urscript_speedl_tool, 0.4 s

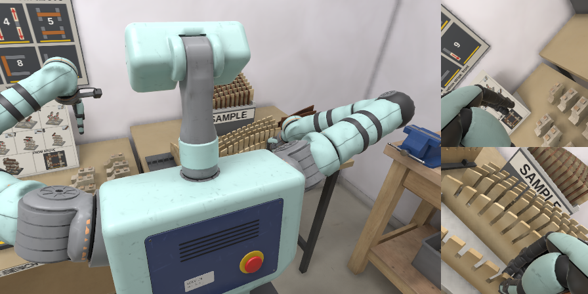R 223 589 899, 2 100 4, -34 -3 94, 1, tips 12 33 105, 17 46 105, 3 47 105. L -406 395 754, 0 100 0, 40 0 -92, 81, tips 13 10 103, 18 -89 104, 3 -89 105. Base. Camera 658, 2 52 85, 100 -4 0

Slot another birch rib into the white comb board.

speedl(in_tool([-0.002, 0.001, 0.008, 0.00, 0.06, 0.01]), a=5) # right
rq_move(254) # right
set_thumb([0.000, 0.000, 0.000]) # right
set_index([0.000, 0.000, 0.000]) # right
set_middle([0.000, 0.000, 0.000]) # right
speedl(in_tool([0.000, 0.000, 0.000, 0.00, 0.00, 0.00]), a=5) # left
rq_move(0) # left
set_thumb([0.000, 0.000, 0.000]) # left
set_index([0.000, 0.000, 0.000]) # left
set_middle([0.000, 0.000, 0.000]) # left
set_base([0.000, 0.000, 0.000])
